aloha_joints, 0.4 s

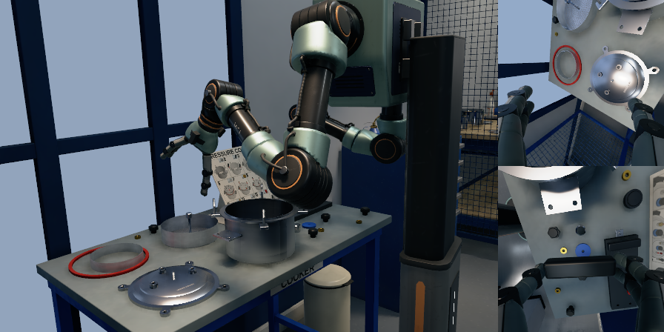R joints -5 4 118 4 -113 18, 378 -247 184, 0 0 -100, 96 -28 0, 90, tips 0 -55 146, 12 52 147, -12 52 147. L joints -12 30 142 19 -90 23, 434 287 319, 58 0 -81, -81 0 -58, 126, tips 0 75 145, 12 -74 147, -12 -74 147. Torso joints 943. Base. Camera -338 1104 556, 56 -80 -20, -82 -57 -4
[-0.217, 0.521, 2.475, 0.337, -1.568, 0.404, 1.00, 0.000, 0.075, 0.145, 0.012, -0.074, 0.147, -0.012, -0.074, 0.147, -0.080, 0.062, 2.060, 0.069, -1.975, 0.321, 0.71, 0.000, -0.055, 0.146, 0.012, 0.052, 0.147, -0.012, 0.052, 0.147, 0.943, 0.000, 0.000, 0.000]

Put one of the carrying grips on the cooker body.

[-0.203, 0.469, 2.472, 0.307, -1.595, 0.363, 1.00, 0.000, 0.075, 0.145, 0.012, -0.074, 0.147, -0.012, -0.074, 0.147, -0.076, 0.083, 2.051, 0.095, -1.970, 0.332, 0.60, 0.000, -0.029, 0.145, 0.012, 0.031, 0.146, -0.012, 0.031, 0.146, 0.943, -0.027, 0.063, 0.087]
